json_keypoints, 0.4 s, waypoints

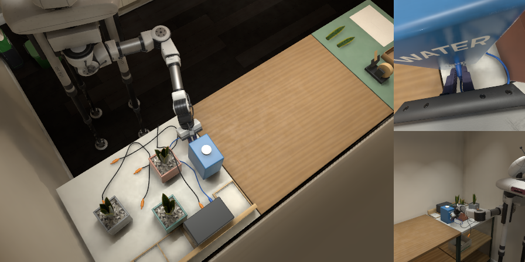R 683 380 50, 51 13 -85, 25 -97 0, 13. Base. Camera 1221 162 1465, -39 16 -91, 31 95 4
{"arm": {"points": [621.6, 365.0, 151.8, 678.9, 396.4, 49.8, 687.1, 364.6, 49.8]}, "base": [0.0, 0.0, 0.000]}

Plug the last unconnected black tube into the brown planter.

{"arm": {"points": [620.5, 364.4, 152.6, 676.3, 402.6, 50.7, 687.9, 357.2, 50.9]}, "base": [0.2, 0.1, 0.000]}
